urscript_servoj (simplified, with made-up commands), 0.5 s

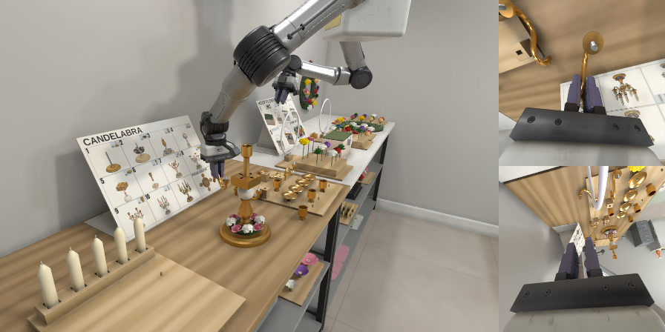R joints -38 23 12 140 52 -78 -49, 222 -255 301, 28 49 -82, -86 50 0, 15. L joints 53 24 -104 74 62 -58 5, 451 140 103, -4 2 -100, 85 53 -2, 9. Torso joints 635. Base. Camera 333 1071 473, 1 -94 -34, -100 -2 2
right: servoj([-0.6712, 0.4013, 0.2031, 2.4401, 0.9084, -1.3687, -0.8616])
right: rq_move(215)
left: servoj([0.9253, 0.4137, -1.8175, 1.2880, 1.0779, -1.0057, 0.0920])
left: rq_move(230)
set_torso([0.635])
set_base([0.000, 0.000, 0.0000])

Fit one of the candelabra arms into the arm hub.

left: servoj([1.0324, 0.5628, -1.8304, 1.4965, 1.1081, -1.0637, -0.1091])
left: rq_move(255)
set_base([0.000, 0.000, 0.0003])
